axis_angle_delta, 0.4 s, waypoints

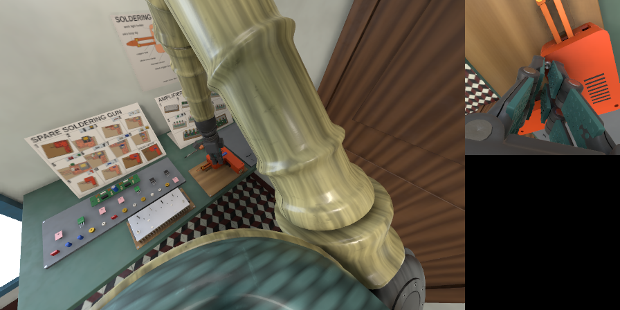R 611 -197 873, -7 -12 -99, 87 -49 0, 8. Base. Head -27 47. Camera 122 -35 1454, 61 -31 -73, -45 -89 0

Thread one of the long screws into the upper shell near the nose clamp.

position: -0.6 0.2 -0.1; rotation: -0.04 0.02 -1.00 18.6; gripper: 0.6
base: 0.0 0.0 0.0
head: 0.1 0.0
